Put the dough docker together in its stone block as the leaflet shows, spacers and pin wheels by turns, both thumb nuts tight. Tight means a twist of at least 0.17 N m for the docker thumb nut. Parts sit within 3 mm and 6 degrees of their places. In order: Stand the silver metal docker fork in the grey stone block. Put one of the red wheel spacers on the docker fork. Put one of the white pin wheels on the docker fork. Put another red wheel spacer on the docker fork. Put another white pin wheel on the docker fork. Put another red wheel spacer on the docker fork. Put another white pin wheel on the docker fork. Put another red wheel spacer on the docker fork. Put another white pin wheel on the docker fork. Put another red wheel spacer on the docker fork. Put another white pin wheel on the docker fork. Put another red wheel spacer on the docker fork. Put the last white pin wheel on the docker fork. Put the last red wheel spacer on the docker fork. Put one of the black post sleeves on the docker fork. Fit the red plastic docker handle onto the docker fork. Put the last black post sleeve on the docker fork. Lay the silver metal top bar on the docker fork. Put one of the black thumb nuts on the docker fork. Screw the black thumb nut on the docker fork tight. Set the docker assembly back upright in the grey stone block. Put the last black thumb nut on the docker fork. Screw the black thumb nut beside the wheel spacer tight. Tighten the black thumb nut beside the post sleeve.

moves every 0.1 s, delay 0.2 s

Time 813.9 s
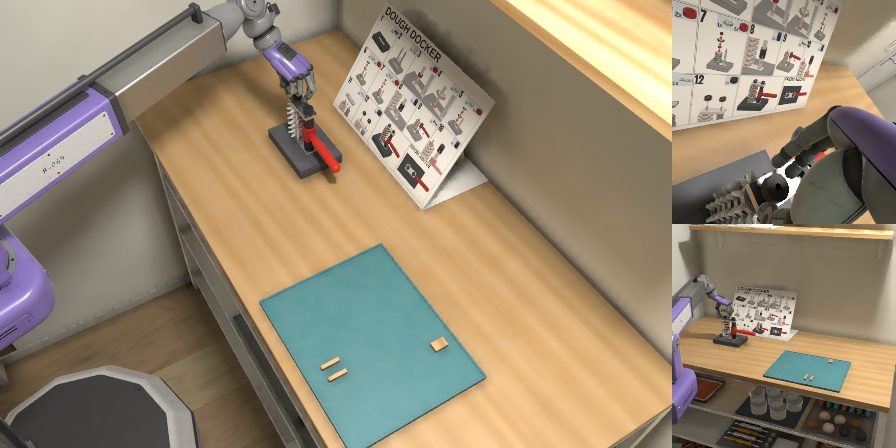C552 R474758544499600498593500463032t515524622i524571623m506571623r492531578l482532570e432708535

R500499497502445499500
R499499497501444500500
R500499498501445500500
R500499498502445500500
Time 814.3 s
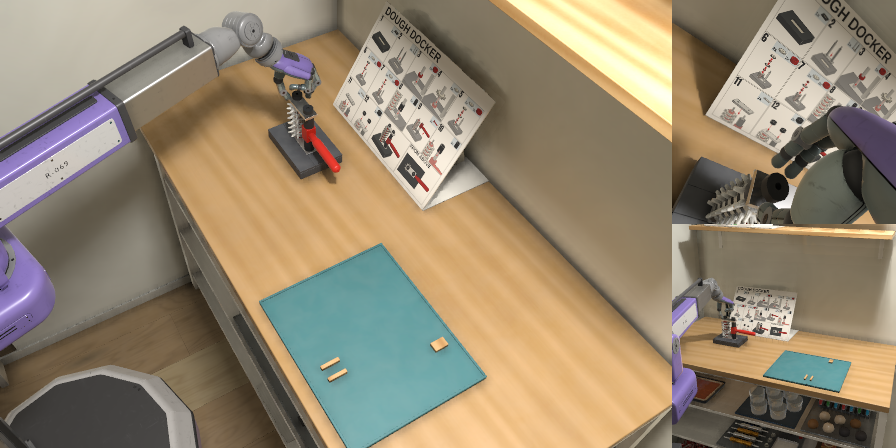C552 R474758544500600498592501538032t515524622i524571623m506571623r492531578l482532570e431709515

R500499498502445501500
R500498499502446501500
R500498499502455501500
R500498499502467501500
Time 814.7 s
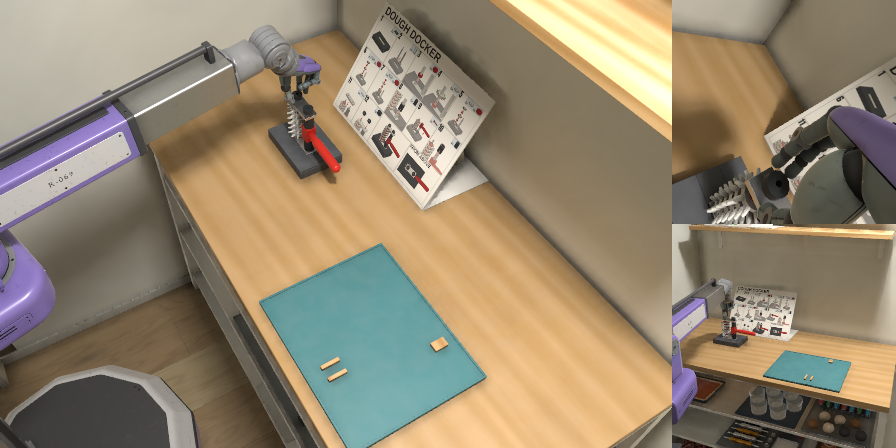C552 R474758544501600498540501592032t515524622i524571623m506571623r492531578l482532570e443709502

R500499499501482501500
hold
hold
hold
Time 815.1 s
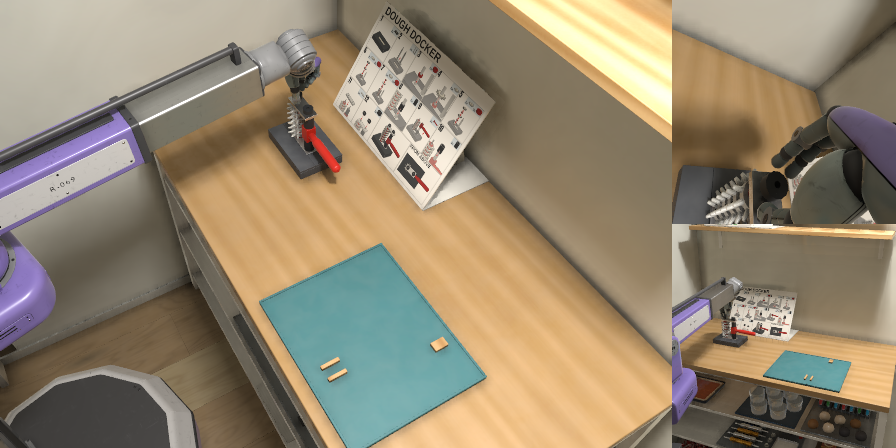C552 R474758544502600500501500600032t515524622i524571623m506571623r492531578l482532570e456708501

Rt500504500i500498500m500497500
Rt500505500i500497500m500495500
Rt500505500i500496500
R499499499500499500500t500505500i500496500m500495500
Rt500504500i500496500m500495500
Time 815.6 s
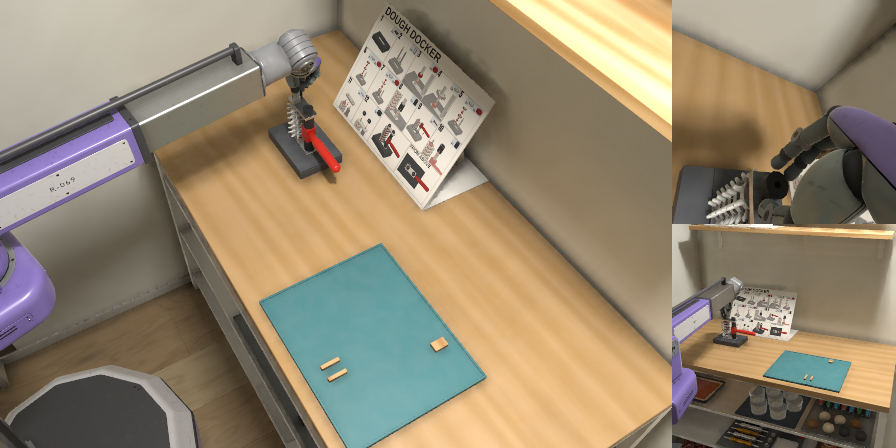C552 R474758544501600500501500600026t515527622i524569623m506567623r492531578l482532570e456709501

Rt500501500i500496500m500495500
Rt500499500i500496500m501500500
Rt500501500i500498500m500499500
Rt500507498m500497499r500500499l501500500
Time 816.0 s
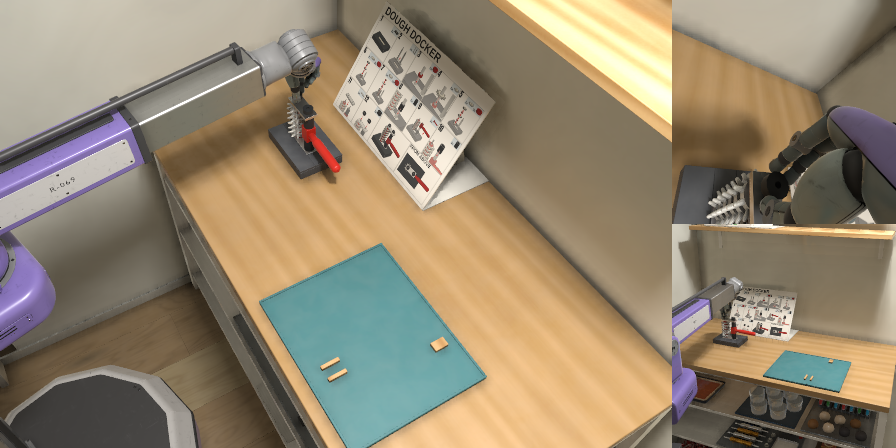C552 R474758544501600500500500600020t515529622i524565623m506563623r492531578l482532570e457709501

Rt501512496i499497499m500494498r500499496l501499497
Rt501510497m500495498l502499496
Rt501510497i499496499m500494498r500499496
Rr500499496l502500496
R500498499r500499496l501499496
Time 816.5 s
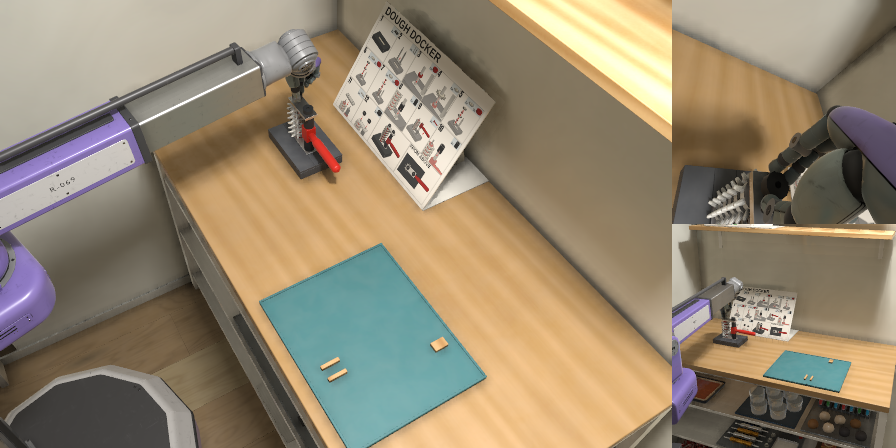C552 R474758544501600500500500600018t515531622i524564623m507563623r492531576l482531568e457709501

Rr500499496l501499496
R500499499500502500500r500499496l501499496
R499499499500508500500r500499496l501500497
R499500499500515500500r500499496
